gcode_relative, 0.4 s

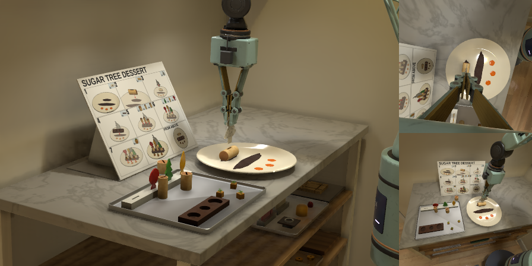R 602 -11 137, 0 1 -100, -91 41 0, 1. Base. Camera 583 1932 608, 5 -96 -26, -100 -7 4

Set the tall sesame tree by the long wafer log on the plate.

G91 G1 X0.0 Y-0.7 Z-1.6 A0.0 B0.0 C0.0 S0.0
